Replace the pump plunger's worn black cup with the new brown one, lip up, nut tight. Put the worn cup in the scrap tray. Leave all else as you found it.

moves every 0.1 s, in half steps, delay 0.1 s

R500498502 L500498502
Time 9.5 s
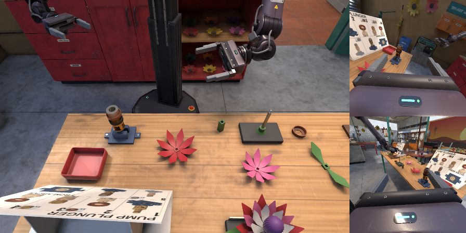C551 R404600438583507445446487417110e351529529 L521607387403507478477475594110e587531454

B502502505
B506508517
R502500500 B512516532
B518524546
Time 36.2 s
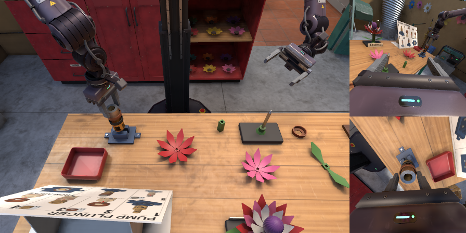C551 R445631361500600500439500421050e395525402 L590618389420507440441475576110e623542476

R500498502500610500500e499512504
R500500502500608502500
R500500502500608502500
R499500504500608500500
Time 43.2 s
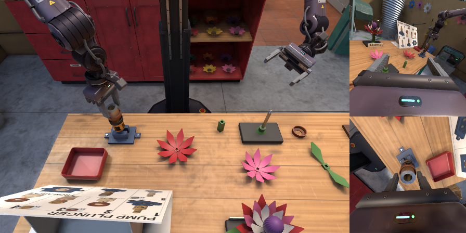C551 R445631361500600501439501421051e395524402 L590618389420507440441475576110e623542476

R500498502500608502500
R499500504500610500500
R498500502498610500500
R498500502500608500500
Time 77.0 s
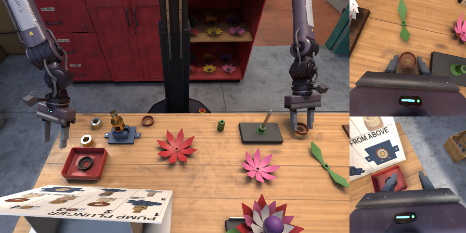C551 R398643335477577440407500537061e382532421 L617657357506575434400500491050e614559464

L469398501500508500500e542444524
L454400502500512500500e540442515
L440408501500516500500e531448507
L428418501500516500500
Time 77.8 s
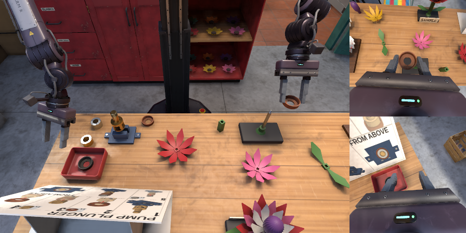C551 R398643336477577440407500537061e382532421 L587622358492575435401501513050e625541467

L395464503500518502500
L393470503500518500500
L391476503500518500500
L390482505500516500500
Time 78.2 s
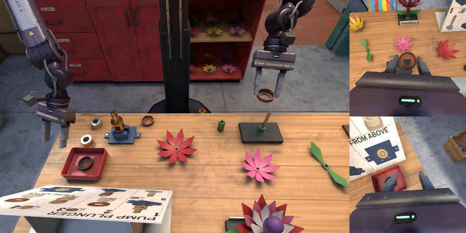C551 R397643336477577440407500537061e382532421 L563615358483575437403500526050e621548463

L390488505500518502500e457562474
L390490505500518502500
L389494504500516500500
L389496504500516500500
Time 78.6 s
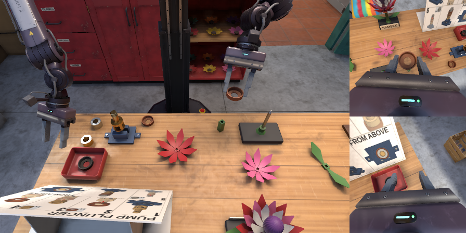C551 R397643336477577440407500537061e382532421 L538613358475575439408500539050e612561457

L390502505500518500500
L390504505500518500500
L392506505500516502500e437540462
L392506505500518502500e434536463
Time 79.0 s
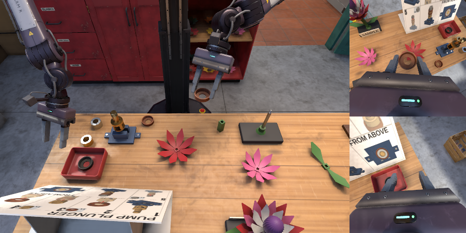C551 R397643335477577440407500537061e382532421 L514614358467575443414500550050e599570448

L392510505500518502500e433528459
L392512505500516500500e434522457
L392514507500516500500e432518456
L392514505500518502500e429512458
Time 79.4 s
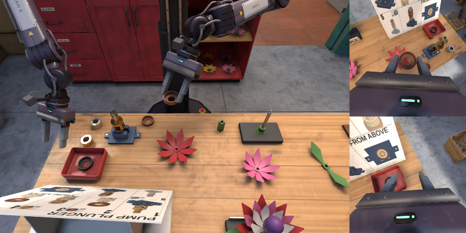C551 R397643336477577440407500537061e382532421 L489617359460576448421500561050e584576439

L394516505500518502500e427508459
L394518505500516500500e425504459
L394522505500514500500e420500462
L396522506500512502500e419496466
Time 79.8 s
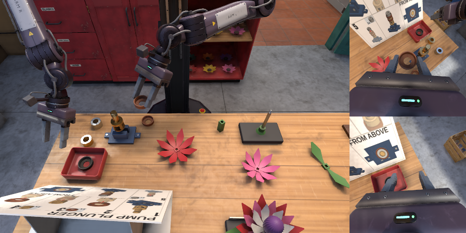C551 R397643336477577440407500537061e382532421 L464622359454576454429500571050e568577430

L405522506500508502500e420492472
L415522504500506500500e423490477
L440518503e440490485
L464514504
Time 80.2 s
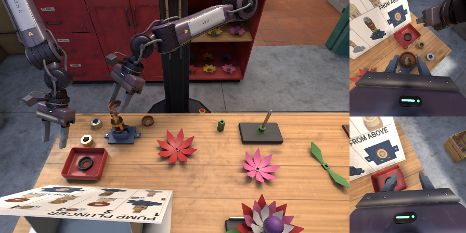C551 R397643336477577440407500537061e382532421 L445627359452576456433500574050e552575425

L487506503500500502500
hold
hold
hold
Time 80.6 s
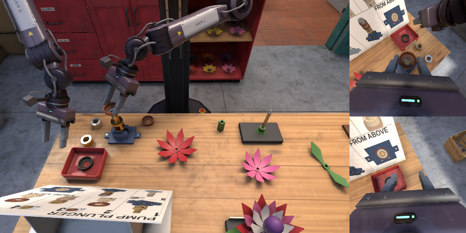C551 R397643335477577440407500537061e382532421 L444628359451575456433500574050e550574425

hold
hold
L502508502
L503518503
L503522503
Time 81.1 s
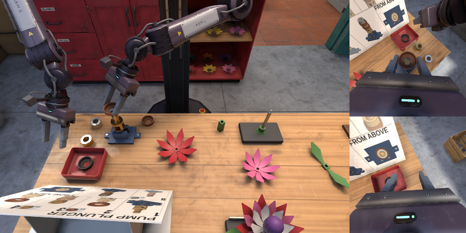C551 R397643335477577440407500537061e382532421 L443629360451575456433500574050e550574425

L502528502
L502536502
L502542502
L502538502
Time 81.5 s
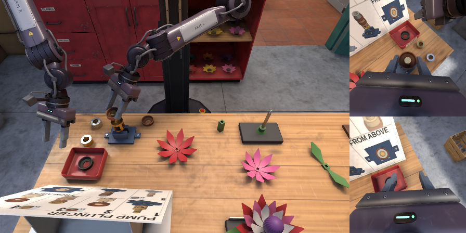C551 R397643336477577440407500537061e382532421 L444637360451575456433500574050e548574425

L502528502
L503514503
hold
hold
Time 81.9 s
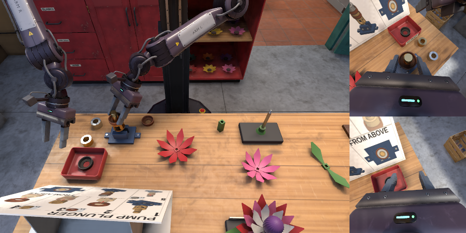C551 R397643336477577440407500537061e382532421 L444642360451575456433500574050e547574425

L502500502500500498514
L502500502500500498512
hold
hold
hold
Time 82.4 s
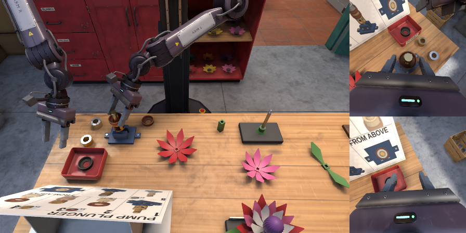C551 R397643335477577440407500537061e382532421 L443642360451576456433500574064e547574425

hold
hold
hold
L504490501
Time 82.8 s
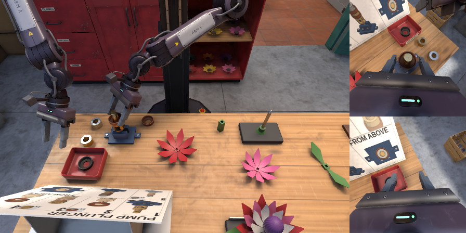C551 R397643336477577440407500537061e382532421 L443642360451576456433500574062e547574425

L504476501
R508496508500500500495 L506456501500498502500
R520494523 L515434499500496500500e520504502
R534502542502496500500 L539428492500492500500e533506507
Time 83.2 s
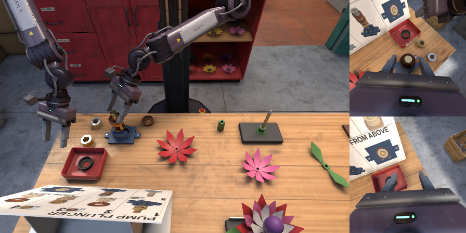C551 R399642337477577440407501537061e381532422 L445633359452576455432500573062e551575425

R548520560504494501505 L569438486500486500500e549506509
R552540563504494499500 L590458481500480498500e557506512
R546556553502494498500 L599476477500478498500e556506516
R529556535502494498500 L602490475500478500500e555504518
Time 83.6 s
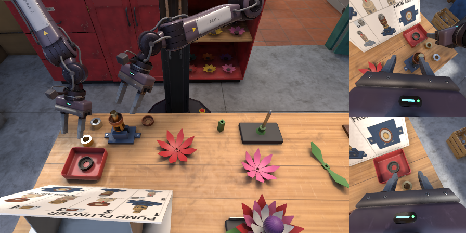C551 R409651350480579441405500532056e383536422 L463623355459576449423500563062e564576429

R514546519 L602498475502480500500e555502520
R504528509 L602502475502480500500e551500519
L601508477500478498500e549498521
R502498502 L597512478500480498500
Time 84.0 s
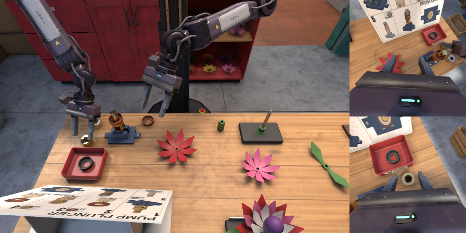C551 R411658352481579442405500531056e385539421 L485624349468576444414500550062e576576434

L590514481500484500500
L571514485500490500500
L545512490500494500500
L523510497
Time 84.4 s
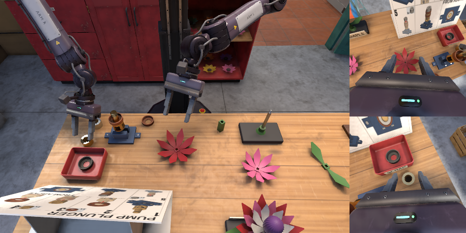C551 R411658352481579442405500531056e385539421 L501627346472577442409500543062e584575437

hold
L503500503
hold
R502498502
hold
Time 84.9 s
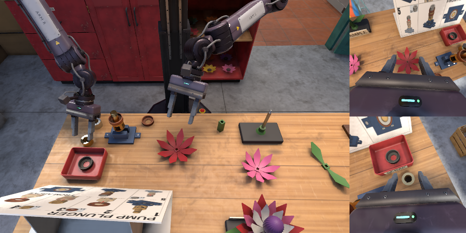C551 R411658352481579442405500531056e385539421 L502628346473577442409500542062e584575437

hold
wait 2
R502512502
R502526502
R503528503
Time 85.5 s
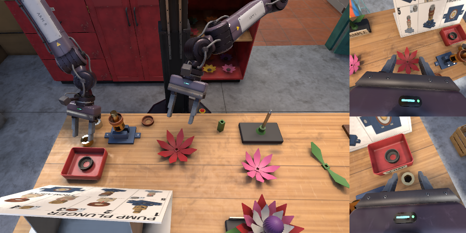C551 R411661352481579442405500531056e387542420 L502628346473577442409500542062e584575437

R504522501
R503512503
hold
R502498502
